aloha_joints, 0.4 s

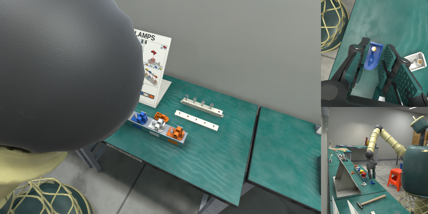R joints 137 29 41 129 -39 -34 -55, 520 1 64, -14 40 -91, 95 33 0, 25. Torso joints 465. Base. Camera 377 -571 637, 48 42 -77, 67 -74 1
[2.396, 0.504, 0.722, 2.245, -0.681, -0.597, -0.967, 0.23, 0.465, 0.000, 0.000, 0.000]

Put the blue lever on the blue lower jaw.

[2.380, 0.493, 0.707, 2.247, -0.696, -0.570, -0.967, 0.23, 0.465, 0.000, 0.000, 0.000]
